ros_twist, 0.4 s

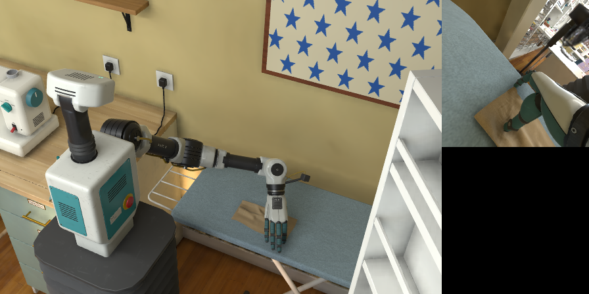R -434 -429 34, -9 0 -100, -40 92 3, 96, tips 8 -8 123, 21 92 126, 4 147 108, -17 140 103, -36 120 88. Camera -783 784 1490, 33 -68 -65, -90 -44 1

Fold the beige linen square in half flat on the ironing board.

twist: {linear: {x: 0.001, y: -0.001, z: 0.004}, angular: {x: 0.04, y: 0.03, z: 0.00}}
gripper: {position: 0.096}
thumb: {thumb_x: 0.004, thumb_y: 0.002, thumb_z: 0.001}
index: {index_x: 0.000, index_y: 0.000, index_z: 0.000}
middle: {middle_x: 0.000, middle_y: 0.000, middle_z: 0.000}
ring: {ring_x: 0.000, ring_y: 0.000, ring_z: 0.000}
little: {little_x: 0.000, little_y: 0.000, little_z: 0.000}
